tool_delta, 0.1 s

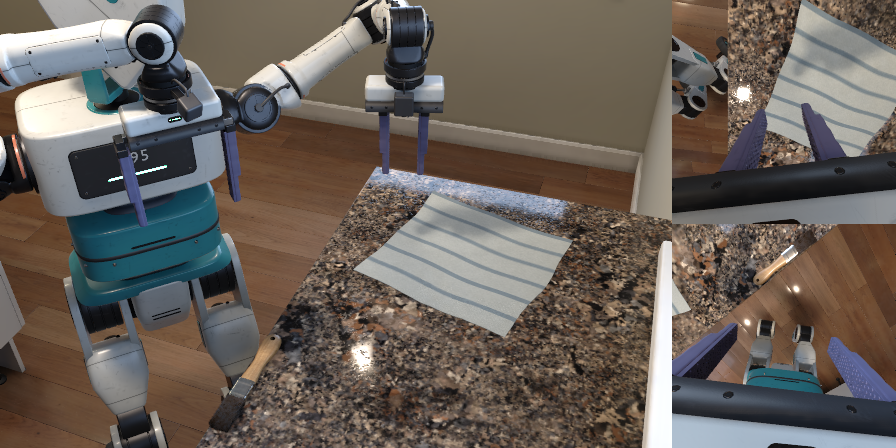R -238 621 882, 0 100 0, -92 0 -39, 128. L 94 720 1119, 0 100 -1, 100 0 -10, 50. Camera 1803, -2 60 80, 100 4 0

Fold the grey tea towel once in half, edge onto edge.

R500500500500500500500 L519507512501501518485
